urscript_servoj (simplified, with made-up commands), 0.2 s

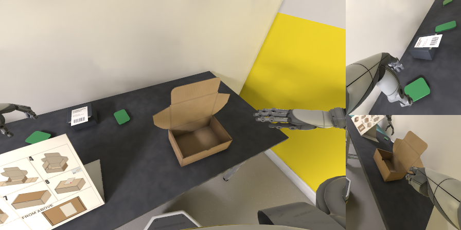R joints 61 123 -110 119 -4 33 62, 368 -477 1002, 11 13 -98, 63 76 18, 39, tips 30 105 101, 29 155 105, 5 166 110, -19 156 105. L joints 90 92 -118 89 134 -26 -35, 601 593 971, -1 0 -100, -93 37 0, 87, tips 10 1 134, 25 -102 135, 7 -103 135, -11 -103 131. Torso joints 756. Base. Camera 131 -12 1453, 66 -10 -74, -15 -99 0
right: servoj([1.0634, 2.1389, -1.9278, 2.0849, -0.0618, 0.5731, 1.0827])
right: rq_move(158)
right: set_thumb([0.030, 0.105, 0.101])
right: set_index([0.029, 0.155, 0.105])
right: set_middle([0.005, 0.166, 0.110])
right: set_ring([-0.019, 0.156, 0.105])
left: servoj([1.5711, 1.5988, -2.0541, 1.5497, 2.3412, -0.4502, -0.6193])
left: rq_move(40)
left: set_thumb([0.010, 0.001, 0.134])
left: set_index([0.025, -0.102, 0.135])
left: set_middle([0.007, -0.103, 0.135])
left: set_ring([-0.011, -0.103, 0.131])
set_torso([0.756])
set_base([0.000, 0.000, 0.0000])

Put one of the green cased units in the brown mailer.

right: servoj([1.0638, 2.1398, -1.9294, 2.0852, -0.0606, 0.5737, 1.0803])
right: rq_move(159)
right: set_thumb([0.031, 0.105, 0.101])
right: set_middle([0.005, 0.165, 0.110])
left: servoj([1.4917, 1.5732, -2.0174, 1.5344, 2.3689, -0.4056, -0.6598])
left: set_thumb([0.010, 0.000, 0.133])
set_base([0.000, 0.000, -0.0002])
